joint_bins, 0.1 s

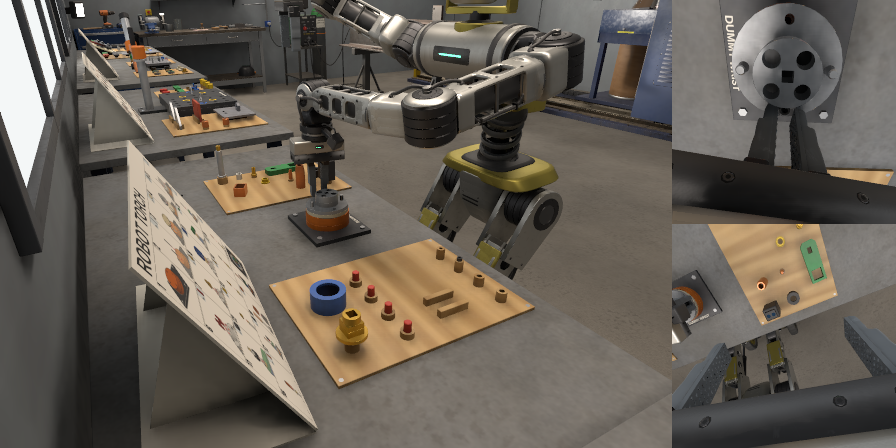R joints 135 60 -102 103 -62 111 -124, 368 -292 1141, 0 0 -100, -17 -99 0, 110. L joints 78 6 -86 85 78 -91 -22, 420 -45 851, 0 0 -100, 98 -18 0, 14. Torso joints 368. Base. Camera 814 836 1236, -40 -81 -44, -89 45 -2

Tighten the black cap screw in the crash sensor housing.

128 128 128 128 128 128 128 255 126 128 131 127 126 126 171 52 128 128 128 128
